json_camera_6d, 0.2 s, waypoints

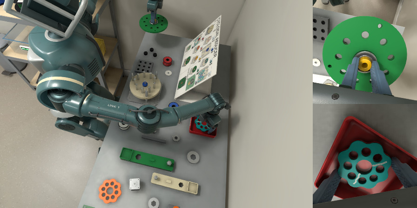R 239 96 959, -4 51 86, 52 74 -42, 96. L -15 -482 1070, -3 51 86, 25 -83 50, 23. Base. Camera 883, 3 -51 -86
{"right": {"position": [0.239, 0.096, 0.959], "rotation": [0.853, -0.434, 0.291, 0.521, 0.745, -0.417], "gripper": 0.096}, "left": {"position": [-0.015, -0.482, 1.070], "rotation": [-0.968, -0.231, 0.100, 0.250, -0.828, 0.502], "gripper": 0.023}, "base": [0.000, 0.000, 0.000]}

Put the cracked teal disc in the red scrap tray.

{"right": {"position": [0.239, 0.096, 0.958], "rotation": [0.853, -0.434, 0.291, 0.521, 0.745, -0.416], "gripper": 0.110}, "left": {"position": [-0.015, -0.482, 1.069], "rotation": [-0.968, -0.231, 0.100, 0.250, -0.828, 0.502], "gripper": 0.014}, "base": [0.000, 0.000, 0.000]}
